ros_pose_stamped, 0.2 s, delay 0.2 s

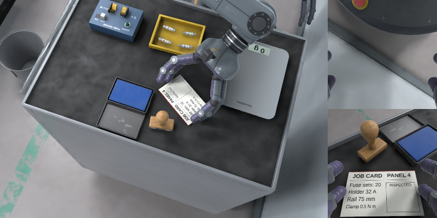R 493 -562 993, 17 -76 -63, -98 -21 -1, 117, tips 22 -68 176, 22 68 176, -22 68 176, -22 -70 176. L 133 306 435, 9 0 -100, -97 21 -9, 151, tips 22 87 176, 22 -87 176, -22 -87 176, -22 87 176. Camera 770 -781 1821, -30 18 -94, 44 90 3
right_pose: {position: {x: 0.4925, y: -0.5616, z: 0.9925}, orientation: {x: 0.702, y: -0.568, z: 0.336, w: 0.268}}
right_gripper: {position: 0.1169}
right_thumb: {thumb_x: 0.0221, thumb_y: -0.0683, thumb_z: 0.1758}
right_index: {index_x: 0.0221, index_y: 0.0679, index_z: 0.1757}
right_middle: {middle_x: -0.0221, middle_y: 0.0680, middle_z: 0.1758}
right_ring: {ring_x: -0.0221, ring_y: -0.0701, ring_z: 0.1758}
left_pose: {position: {x: 0.1325, y: 0.3064, z: 0.4355}, orientation: {x: -0.626, y: 0.778, z: -0.030, w: 0.034}}
left_gripper: {position: 0.1513}
left_thumb: {thumb_x: 0.0221, thumb_y: 0.0874, thumb_z: 0.1760}
left_index: {index_x: 0.0221, index_y: -0.0872, index_z: 0.1761}
left_middle: {middle_x: -0.0221, middle_y: -0.0872, middle_z: 0.1761}
left_ring: {ring_x: -0.0221, ring_y: 0.0872, ring_z: 0.1761}

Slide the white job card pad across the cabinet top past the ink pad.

right_pose: {position: {x: 0.4312, y: -0.5697, z: 0.9879}, orientation: {x: 0.774, y: -0.489, z: 0.340, w: 0.216}}
right_gripper: {position: 0.1171}
right_thumb: {thumb_x: 0.0221, thumb_y: -0.0688, thumb_z: 0.1757}
right_index: {index_x: 0.0221, index_y: 0.0682, index_z: 0.1754}
right_middle: {middle_x: -0.0221, middle_y: 0.0675, middle_z: 0.1758}
right_ring: {ring_x: -0.0221, ring_y: -0.0591, ring_z: 0.1771}
left_pose: {position: {x: 0.1325, y: 0.3062, z: 0.4359}, orientation: {x: -0.626, y: 0.778, z: -0.030, w: 0.035}}
